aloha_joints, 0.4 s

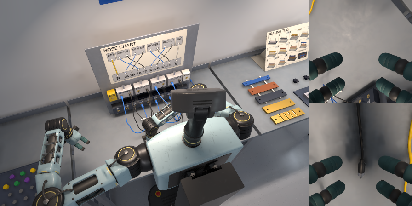R joints 74 -3 -104 100 72 -81 -67, 273 95 53, -1 -2 -100, -99 12 0, 40, tips 19 -28 113, 19 28 112, -19 28 113, -19 -28 112. L joints 75 111 -74 118 101 -83 -132, 331 461 221, 9 -12 -99, 76 65 -1, 40, tips 19 28 113, 19 -28 113, -19 -28 112, -19 28 112. Torso joints 789. Base. Camera -204 205 1115, 58 -16 -80, -32 -95 -4
[1.304, 1.930, -1.291, 2.068, 1.768, -1.444, -2.297, 0.36, 0.019, 0.028, 0.113, 0.019, -0.028, 0.113, -0.019, -0.028, 0.112, -0.019, 0.028, 0.112, 1.296, -0.047, -1.822, 1.744, 1.263, -1.409, -1.171, 0.36, 0.019, -0.028, 0.113, 0.019, 0.028, 0.112, -0.019, 0.028, 0.113, -0.019, -0.028, 0.112, 0.789, 0.000, 0.000, 0.000]

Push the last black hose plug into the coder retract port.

[1.304, 1.930, -1.291, 2.068, 1.768, -1.445, -2.297, 0.36, 0.019, 0.028, 0.112, 0.019, -0.028, 0.112, -0.019, -0.028, 0.112, -0.019, 0.028, 0.112, 1.232, -0.070, -1.878, 1.684, 1.206, -1.361, -1.124, 0.28, 0.019, -0.023, 0.109, 0.019, 0.024, 0.109, -0.019, 0.024, 0.109, -0.019, -0.023, 0.109, 0.789, 0.000, 0.000, 0.000]
